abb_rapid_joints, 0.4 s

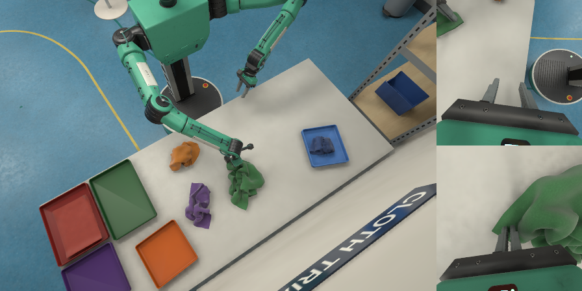R joints 93 7 -124 54 114 -65 -49, 743 -74 799, 0 0 -100, 100 -1 0, 6. L joints 106 59 -123 131 84 -41 -22, 454 164 891, 15 -47 -87, -99 0 -17, 45. Torso joints 589. Base. Camera 1023 -315 2015, -31 17 -94, 53 85 -1
T_ROB_R: MoveAbsJ [92.9,7.1,-124.1,53.9,113.7,-65.0,-48.7], vmax, fine, tool0;
T_ROB_R: g_MoveTo 6.0;
T_ROB_L: MoveAbsJ [106.5,58.6,-122.8,131.2,84.5,-41.1,-21.7], vmax, fine, tool0;
T_ROB_L: g_MoveTo 45.1;
Set_torso [588.5];
Set_base [0.0,0.0,0.0];

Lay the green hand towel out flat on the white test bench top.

T_ROB_R: MoveAbsJ [95.5,9.0,-125.1,65.3,111.1,-61.8,-35.5], vmax, fine, tool0;
T_ROB_R: g_MoveTo 8.0;
